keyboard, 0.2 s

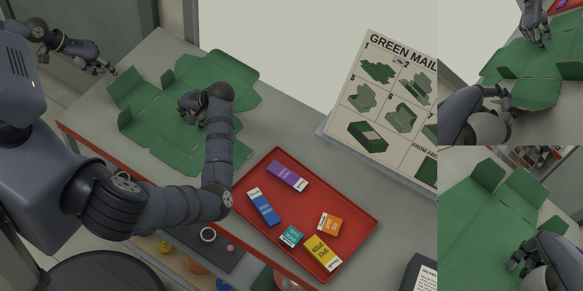R -74 1353 1007, 1 100 1, -77 0 64, 28, tips 14 13 124, 16 69 124, 6 43 73, -10 40 64, -21 40 58. L -369 1294 1138, 17 98 -7, -98 16 -16, 0, tips 33 -78 95, 29 -110 122, 5 -40 64, -10 -38 59, -22 -37 54. Base. Camera 1370, 0 83 56, 100 -1 0

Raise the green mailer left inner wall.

R> z3 L> d11 r10 w2 i1 e7 l2
